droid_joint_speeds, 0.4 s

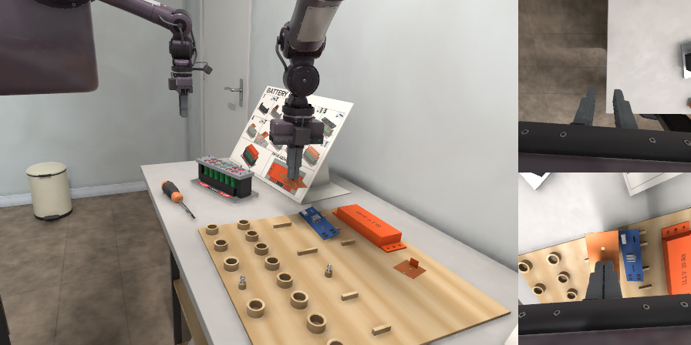R joints 95 40 -112 94 -71 2 84, 500 -207 125, 0 -1 -100, 86 -51 0, 0. L joints 107 48 -124 82 -70 14 -78, 541 340 172, 0 0 -100, -37 -93 0, 23. Torso joints 841. Base. Camera -64 -695 389, 64 69 -34, 74 -67 5

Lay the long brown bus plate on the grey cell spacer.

[-0.03, -0.72, 0.09, -0.19, -0.03, 0.05, -0.02, 1.00, 0.02, 0.00, 0.00, 0.01, -0.02, 0.01, 0.00, 0.79, -0.012, 0.000, 0.000, 0.000]
